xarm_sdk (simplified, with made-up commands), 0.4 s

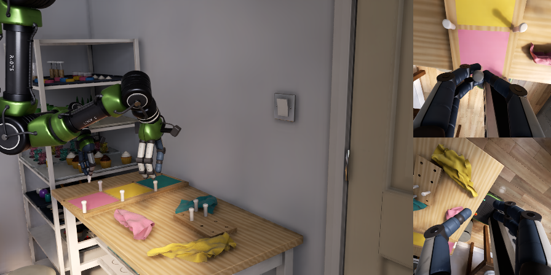R 318 -365 1064, 0 0 -100, -82 -57 0, 38, tips 0 -28 145, 12 27 146, -12 27 147. L 352 214 921, 4 0 -100, 5 -100 0, 0, tips 0 7 144, 12 -11 147, -12 -3 145. Base. Camera -204 -1303 1383, 59 78 -21, 80 -60 -3
right.set_servo_cartesian([317.8, -364.8, 1064.1, 180.0, 0.0, -55.3])
right.set_gripper_position(257)
right.move_thumb(0.0, -28.0, 145.4)
right.move_index(11.5, 27.3, 146.2)
right.move_middle(-11.5, 27.2, 146.5)
left.set_servo_cartesian([351.5, 214.4, 921.3, -179.9, -2.3, 2.9])
left.set_gripper_position(0)
left.move_thumb(0.0, 7.5, 143.9)
left.move_index(11.5, -10.6, 147.0)
left.move_middle(-11.5, -3.3, 144.7)
base.move(0.0, 0.0, 0.0)

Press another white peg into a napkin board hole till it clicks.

right.set_servo_cartesian([317.6, -364.8, 1064.1, 180.0, 0.0, -55.3])
right.move_thumb(0.0, -27.9, 145.4)
right.move_index(11.5, 27.2, 146.2)
right.move_middle(-11.5, 26.5, 146.6)
left.set_servo_cartesian([287.1, 269.7, 901.5, -179.1, -5.5, 4.8])
left.move_thumb(0.0, 2.0, 141.5)
left.move_index(11.5, -2.2, 143.6)
left.move_middle(-11.5, -1.8, 143.3)
base.move(-0.1, 0.0, 0.0)
